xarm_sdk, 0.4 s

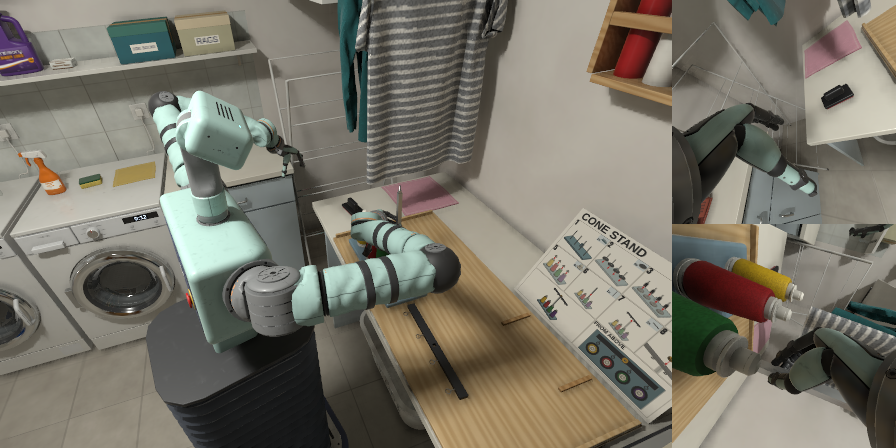R 528 18 182, 84 -16 -52, 21 98 3, 7, tips 13 28 104, 21 47 105, 6 48 105. L 382 443 227, 0 0 -100, -94 -34 0, 81, tips 13 10 103, 18 -89 104, 3 -90 105. Base. Camera -52 -672 861, 38 70 -60, 86 -51 -6
right.set_servo_cartesian([527.9, 18.5, 182.0, 176.4, 58.4, 164.7])
right.set_gripper_position(75)
right.move_thumb(13.0, 27.7, 104.3)
right.move_index(20.5, 47.0, 105.5)
right.move_middle(6.0, 47.7, 105.0)
left.set_servo_cartesian([381.7, 442.9, 227.1, 179.7, -0.1, -69.8])
left.set_gripper_position(850)
left.move_thumb(12.7, 10.4, 103.3)
left.move_index(17.8, -89.0, 104.3)
left.move_middle(3.4, -89.5, 105.2)
base.move(0.0, 0.0, 0.0)

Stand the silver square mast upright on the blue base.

right.set_servo_cartesian([528.1, 18.6, 181.2, 176.5, 58.4, 164.8])
right.set_gripper_position(100)
right.move_thumb(12.8, 26.0, 104.4)
right.move_index(20.4, 48.7, 105.6)
right.move_middle(5.8, 49.4, 105.1)
left.set_servo_cartesian([382.2, 443.1, 226.9, 179.7, -0.1, -69.8])
left.move_thumb(12.7, 10.3, 103.3)
